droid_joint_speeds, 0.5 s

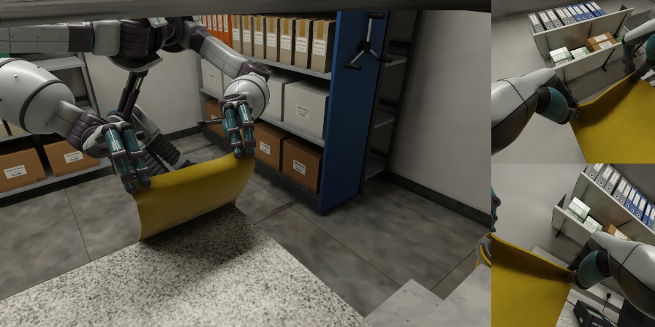R joints 103 128 -105 122 -43 -52 135, 390 -842 1045, 61 -61 -50, 36 -35 86, 0, tips 22 46 154, 31 64 155, 4 66 156. L joints 93 -22 -86 72 -39 -22 98, 548 -686 1036, 30 -83 -47, -17 44 -88, 0, tips 22 -46 155, 32 -63 155, 6 -66 156. Torso joints 408. Camera 670 -1273 1339, -17 86 -48, 98 18 -3

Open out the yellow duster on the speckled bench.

[-0.02, 0.03, 0.09, 0.02, 0.07, 0.05, -0.04, 1.00, 0.000, 0.000, 0.000, 0.000, 0.000, 0.000, 0.000, 0.000, 0.000, 0.08, 0.00, -0.01, 0.02, 0.10, -0.03, -0.02, 1.00, 0.000, 0.000, 0.000, 0.000, 0.000, 0.000, 0.000, 0.000, 0.000, 0.000]
